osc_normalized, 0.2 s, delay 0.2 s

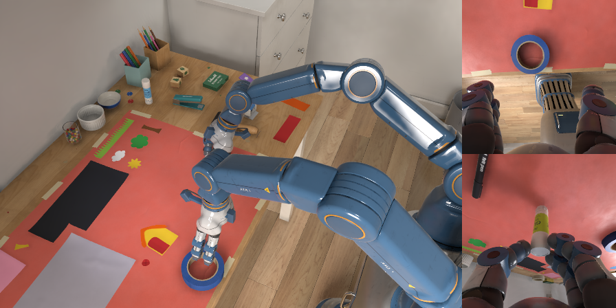R 675 -90 875, 29 27 -92, -69 73 -1, 20, tips 0 -22 116, 15 20 117, -15 20 117. L 527 164 929, 0 0 -100, 0 -100 0, 115, tips 0 72 116, 15 -71 117, -15 -71 117. Camera 251 677 1821, 29 -62 -73, -90 -43 1

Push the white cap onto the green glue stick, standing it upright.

[-0.165, 0.066, -0.007, 0.004, -0.007, 0.000, 0.91, 0.000, 0.000, 0.000, 0.000, 0.000, 0.000, 0.000, 0.000, 0.000, 0.000, 0.000, 0.000, 0.000, 0.000, 0.000, -1.00, 0.000, 0.000, 0.000, 0.000, 0.000, 0.000, 0.000, 0.000, 0.000]
